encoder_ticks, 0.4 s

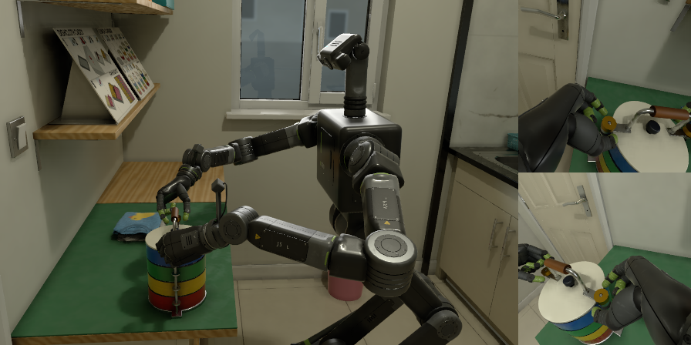R joints 68 26 -70 92 69 -40 62, 525 88 193, -21 74 -64, 96 28 0, 23, tips 15 20 124, 15 73 125, 7 44 74, -10 40 66, -21 39 59. L joints 33 70 -33 112 68 -36 69, 516 268 194, 23 -73 -64, -95 -30 0, 22, tips 15 -21 125, 15 -72 125, 7 -44 74, -10 -40 66, -22 -39 60. Torso joints 270. Base. Camera 432 1233 700, -11 -94 -31, -99 11 3
2827,2339,1256,3097,2830,1595,2753,23,15,20,124,15,73,125,7,44,74,-10,40,66,-21,39,59,2419,2849,1675,3323,2821,1643,2838,22,15,-21,125,15,-72,125,7,-44,74,-10,-40,66,-22,-39,60,270,0,0,2048

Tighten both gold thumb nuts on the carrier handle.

2830,2341,1258,3099,2834,1592,2752,17,15,24,125,15,68,125,7,44,74,-10,40,66,-21,39,59,2416,2852,1676,3329,2817,1644,2845,21,15,-21,125,15,-72,125,7,-44,74,-10,-40,66,-21,-39,60,270,0,0,2048
